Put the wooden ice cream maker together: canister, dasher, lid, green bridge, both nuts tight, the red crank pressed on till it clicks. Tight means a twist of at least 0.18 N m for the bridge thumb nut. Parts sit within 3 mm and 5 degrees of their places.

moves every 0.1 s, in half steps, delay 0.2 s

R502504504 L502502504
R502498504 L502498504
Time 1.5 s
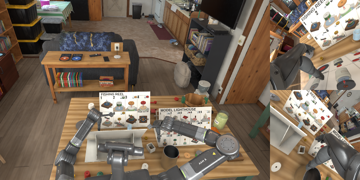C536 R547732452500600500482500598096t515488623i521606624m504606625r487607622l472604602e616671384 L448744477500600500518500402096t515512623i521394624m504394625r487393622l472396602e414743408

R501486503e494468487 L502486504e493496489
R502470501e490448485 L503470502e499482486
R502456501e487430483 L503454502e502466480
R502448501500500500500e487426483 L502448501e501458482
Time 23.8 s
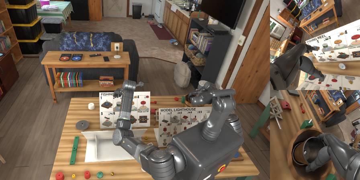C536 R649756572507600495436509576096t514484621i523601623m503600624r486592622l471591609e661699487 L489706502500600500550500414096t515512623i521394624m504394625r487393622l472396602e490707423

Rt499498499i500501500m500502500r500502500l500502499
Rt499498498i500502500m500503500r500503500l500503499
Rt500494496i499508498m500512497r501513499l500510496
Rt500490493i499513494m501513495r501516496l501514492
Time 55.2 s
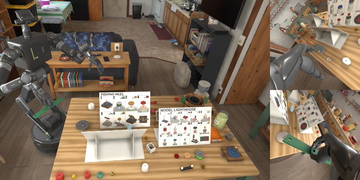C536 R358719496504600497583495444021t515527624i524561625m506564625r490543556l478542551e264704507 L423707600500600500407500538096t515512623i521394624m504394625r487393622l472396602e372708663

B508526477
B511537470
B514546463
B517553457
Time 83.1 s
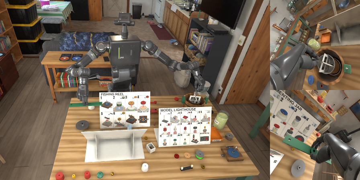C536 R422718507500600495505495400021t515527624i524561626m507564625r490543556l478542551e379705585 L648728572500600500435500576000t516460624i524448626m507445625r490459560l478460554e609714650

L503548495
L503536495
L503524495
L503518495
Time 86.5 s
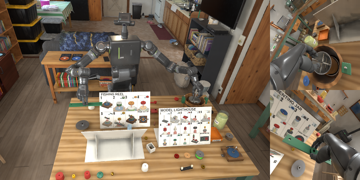C536 R422719506500600495505495400021t516527624i524561626m507564625r490543556l478542551e379705585 L648740572500600500435500576025t515474625i523433625m507433626r490460565l479461558e606719652

L504444493
L504428493
L504412493
L501400494
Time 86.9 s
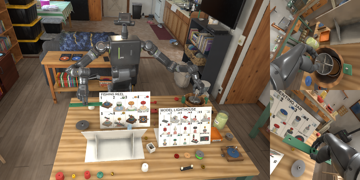C536 R422718506500600495505495400021t516527624i524561626m507564625r490543556l478542551e379705585 L649733572500600500435500576027t515475625i523432625m507432626r490460566l479461560e608717651

L503402495
L503420495
L504452493501500503500
L504480493
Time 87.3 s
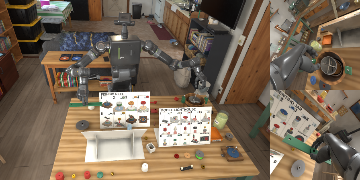C536 R422718506500600495505495400021t516527624i524561626m507564625r490543556l478542551e379705585 L649715571501600500435501576027t515475625i523432625m507432626r490460566l479461560e612709647

hold
hold
hold
B498495493
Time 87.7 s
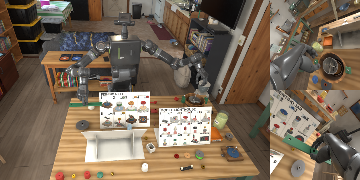C536 R422719506500600495505495400021t516527624i524561626m507564625r490543556l478542551e379705585 L649708571500600500435500576027t515475625i523432625m507432626r490460566l479461560e613705644

Rt501518495m499492497 L503502495 B495486482
B491476468
B487466456
B483457444
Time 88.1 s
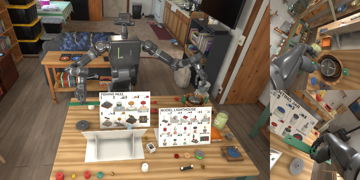C536 R415718509499600495502495400021t516527624i524561626m507564625r490543556l478542551e375705587 L644709567499600500438499578027t515475625i523432625m507432626r490460566l479461560e610705642

B480451434
B478447428
B476443423
B475441421
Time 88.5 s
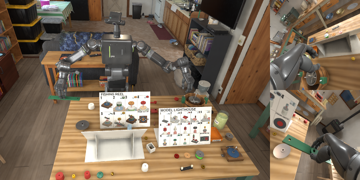C536 R371719526499600495485495401021t515527624i524561626m507564625r490543556l478542551e349705608 L606708545500600500452500588027t515475625i523432625m507432626r490460566l479461560e590705626

B475441420
B476443424
B478446429
B481452436
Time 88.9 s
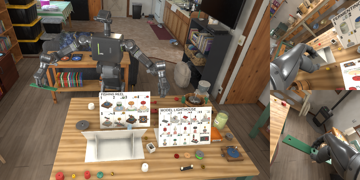C536 R319720560498600495463495407021t515527624i524561626m507564625r490543556l478542551e317705645 L552708525500600500473500596027t515475625i523432625m507432626r490460566l479461560e556705608

B483460445
L527506505 B486469456
R513496494 Le509498508 B491478468
B496487482
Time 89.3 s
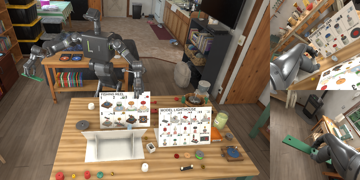C536 R285718595497600495447494415021t515527624i524561626m507564625r490543556l478542551e296705681 L509707520500600500490500599027t515475625i523432625m507432626r490460566l479461560e527706603

R493510484503500499500 B500492491
B502487484
L500502496500500500500 B504474468
B504460450
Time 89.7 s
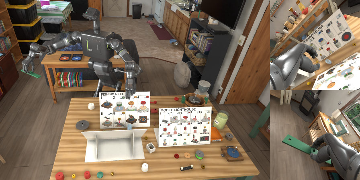C536 R277719605497600496443495418021t515527624i524561626m507564625r490543556l478542551e292705693 L497708518500600500495500600027t515475625i523432625m507432626r490460566l479461560e517705600

B505450438
B504447433
B505449436
B505457445
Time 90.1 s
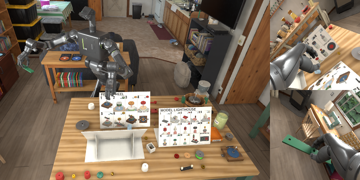C536 R251719633496600497432495427021t515527624i524561626m507564625r490543556l478542551e280705715 L455708514500600500510500599027t515475625i523432625m507432626r490460566l479461560e492705593

B505469460
B502483478
hold
hold
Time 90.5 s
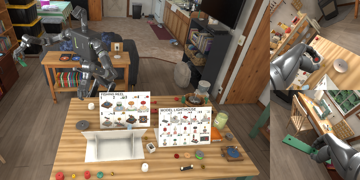C536 R230719660496600498422495438021t515527624i524561626m507564625r490543556l478542551e270704745 L414709513501600501524499597027t515475625i523432625m507432626r490460566l479461560e461706589

hold
hold
hold
hold
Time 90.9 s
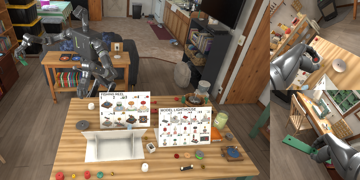C536 R231719662495600497422495438021t515527624i524561626m507564625r490543556l478542551e270704748 L415709514500600500524500597027t515475625i523432625m507432626r490460566l479461560e458705589

hold
hold
hold
hold
